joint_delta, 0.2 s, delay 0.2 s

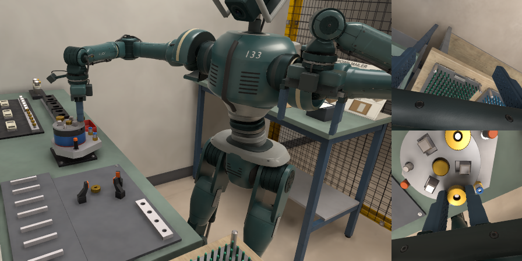R joints 46 85 -46 108 -93 91 53, 376 -450 136, 0 0 -100, -54 -84 0, 25. L joints 131 80 -94 137 -58 109 -118, 253 290 302, 0 0 -100, 0 100 0, 110. Torso joints 470. Base. Camera 933 519 536, -72 -58 -38, -64 76 6

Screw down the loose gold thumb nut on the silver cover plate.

R489501511500505500999475 L500501500501500500500500 B500500500
